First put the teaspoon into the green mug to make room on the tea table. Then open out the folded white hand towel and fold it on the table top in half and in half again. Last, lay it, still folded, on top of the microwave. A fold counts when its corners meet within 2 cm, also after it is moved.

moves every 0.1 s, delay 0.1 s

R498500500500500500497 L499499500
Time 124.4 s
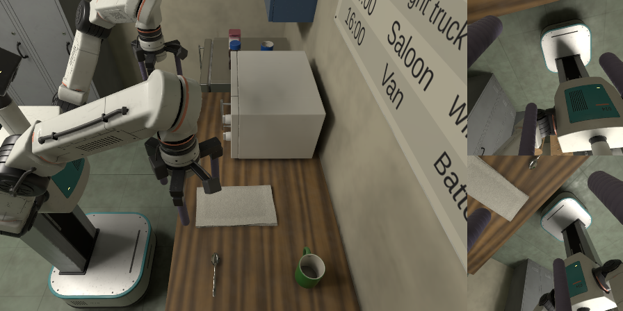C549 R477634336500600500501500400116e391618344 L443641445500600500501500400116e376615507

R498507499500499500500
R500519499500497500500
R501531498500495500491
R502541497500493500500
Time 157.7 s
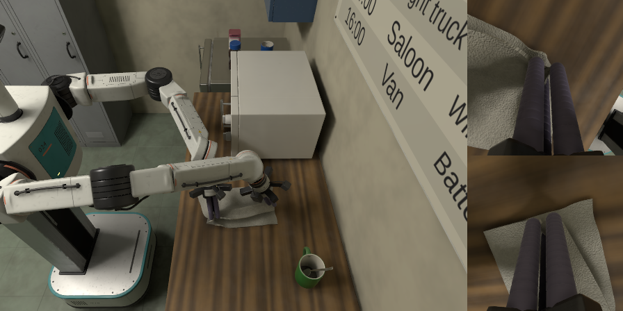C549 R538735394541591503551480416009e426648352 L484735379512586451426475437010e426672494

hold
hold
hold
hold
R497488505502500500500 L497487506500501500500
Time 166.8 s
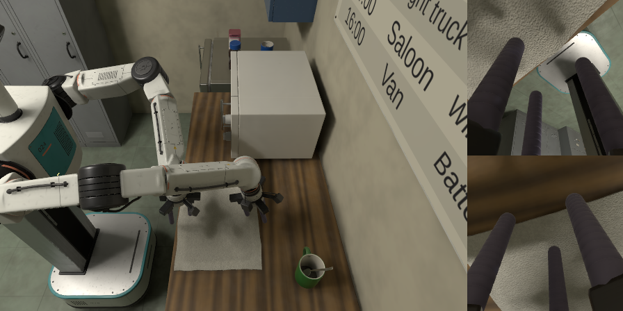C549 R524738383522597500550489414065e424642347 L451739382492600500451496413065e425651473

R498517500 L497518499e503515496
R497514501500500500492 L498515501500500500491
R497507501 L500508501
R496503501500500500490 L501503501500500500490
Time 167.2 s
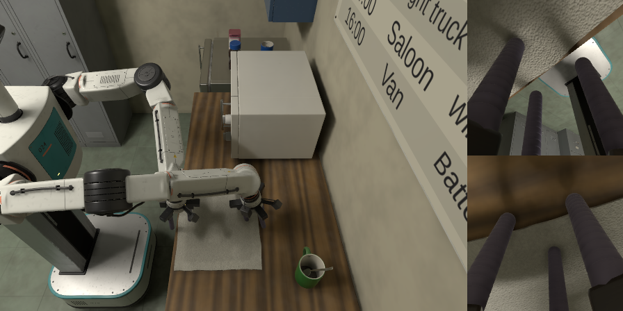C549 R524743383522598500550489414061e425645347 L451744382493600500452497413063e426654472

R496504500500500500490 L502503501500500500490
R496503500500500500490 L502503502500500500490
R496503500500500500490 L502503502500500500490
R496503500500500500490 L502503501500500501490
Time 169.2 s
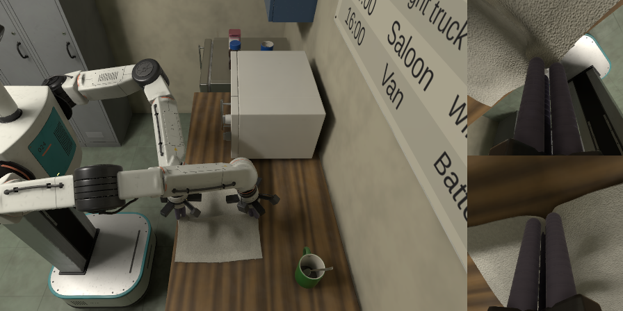C549 R522737383522598500550489414009e423639345 L453737382493600500452496413009e425651472

R498499501
hold
hold
hold
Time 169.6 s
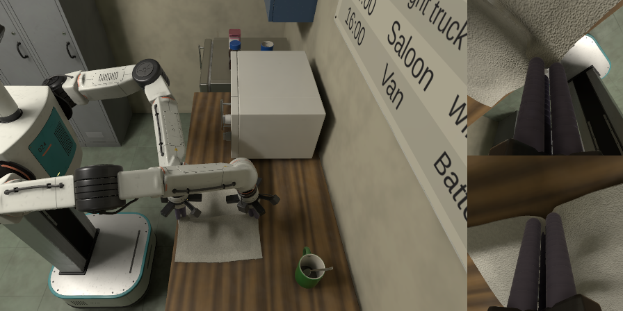C549 R521736383522598500550489414009e423639345 L453737382493600500452496413009e425651472

hold
R498507501500500501500
R496515501500500503500
R496517501500500504500
R497513501500500503524
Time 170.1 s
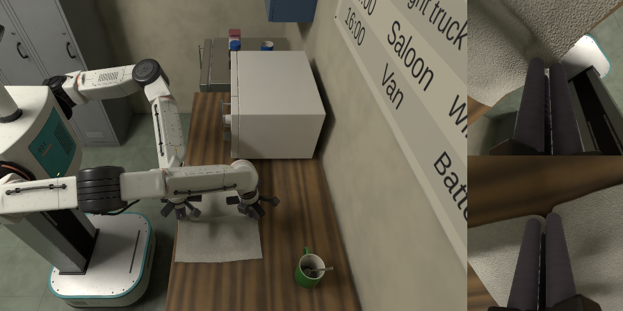C549 R521741383519598500551491414009e424643346 L453737382493600500452496413009e425651472

R500506501500500502500
R503500501
hold
hold
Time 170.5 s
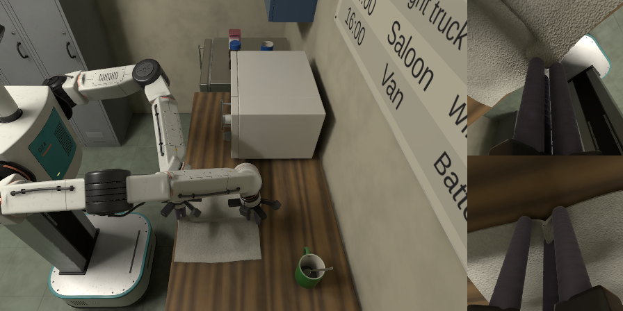C549 R522744383516599500551492414033e425646348 L453737382493600500452496413009e425651472

R499501500
R499504500
hold
R499503500499500500490
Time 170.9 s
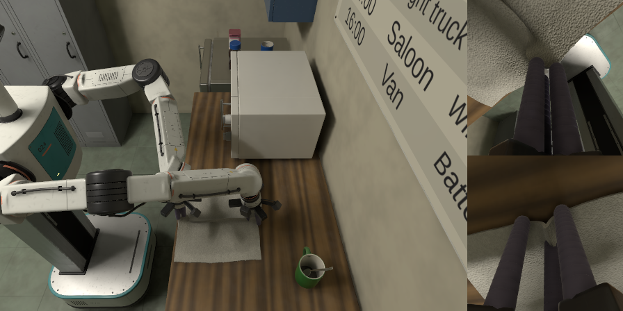C549 R522744383516599501551492414033e426646348 L453737382493600500452496413009e425651472

R498503500
R496503500500500500490
R496503500500500500490
R495503500
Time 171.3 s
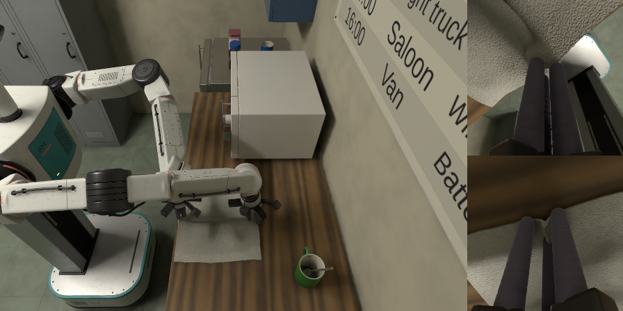C549 R521744383516599500551492414018e425646348 L453737382493600500452496413009e425651472

hold
R497503500500500500497
hold
R498503500500500500494
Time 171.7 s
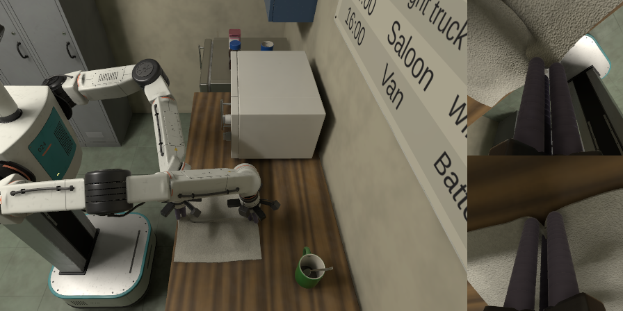C549 R521744383516599500551492414012e425645347 L453737382493600500452496413009e425651472

R497503500500500500494
R497503501500500500495
R498503501500500500495
R498503501500500500495
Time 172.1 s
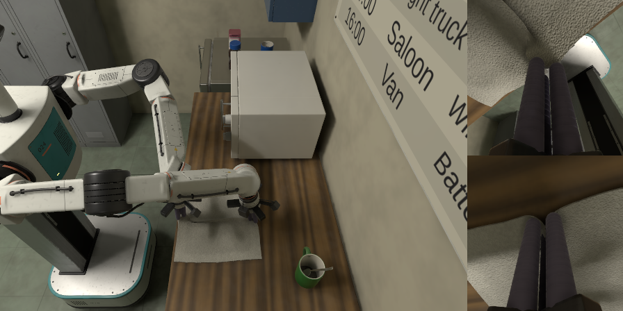C549 R521745383517599500551492414009e425645347 L453737382493600500452496413009e425651472

hold
R498498501
R499489501
R500481501e500495508
R500478501e499494507
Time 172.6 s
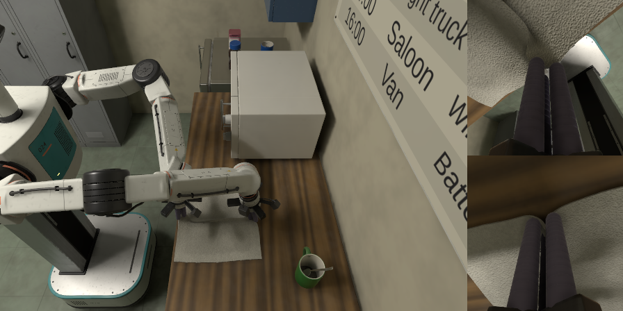C549 R521741383516599501551492414009e424643347 L453737382493600500452496413009e425651472

R500484501499500500500
R499493500
hold
hold
